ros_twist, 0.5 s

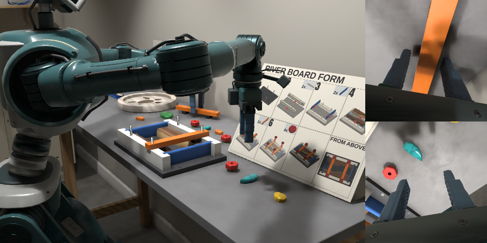R 492 -187 141, 0 0 -100, -16 -99 0, 50. L 524 471 29, -1 0 -100, 76 65 -1, 44. Base. Camera 163 -1056 456, 18 94 -29, 98 -20 -2

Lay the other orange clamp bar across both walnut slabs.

right_twist: {linear: {x: 0.000, y: 0.000, z: 0.000}, angular: {x: 0.00, y: 0.00, z: 0.00}}
right_gripper: {position: 0.050}
left_twist: {linear: {x: 0.000, y: 0.002, z: -0.017}, angular: {x: 0.00, y: 0.00, z: 0.00}}
left_gripper: {position: 0.044}
cmd_vel: {linear: {x: 0.000, y: 0.000}, angular: {z: 0.000}}
